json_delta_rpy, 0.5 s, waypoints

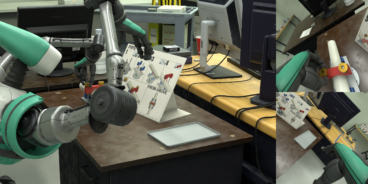R 429 -286 384, 0 0 -100, 100 0 0, 96, tips 15 -12 123, 21 106 124, 4 106 125, -13 107 122, -28 104 102. L 638 264 146, 0 0 -100, 4 -100 0, 25, tips 15 -27 124, 24 -67 125, 6 -67 125, -10 -40 59, -22 -40 53. Base. Camera -452 -1378 700, 62 73 -29, 77 -64 0

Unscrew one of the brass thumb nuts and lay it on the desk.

{"right": {"position": {"x": -0.2, "y": -0.1, "z": 0.2}}, "left": {"position": {"x": -0.3, "y": 0.8, "z": -0.3}, "rotation": {"roll": -0.3, "pitch": -0.2, "yaw": -34.2}, "grip": 0.33, "thumb": {"thumb_x": 0.0, "thumb_y": 3.0, "thumb_z": 0.0}, "index": {"index_x": -1.0, "index_y": -4.0, "index_z": 0.0}, "middle": {"middle_x": 0.0, "middle_y": -3.0, "middle_z": 0.0}, "ring": {"ring_x": 0.0, "ring_y": 0.0, "ring_z": 4.0}, "little": {"little_x": 1.0, "little_y": 1.0, "little_z": 5.4}}, "base": {"forward": 0.0, "left": -0.1, "turn_left": 0.0}}
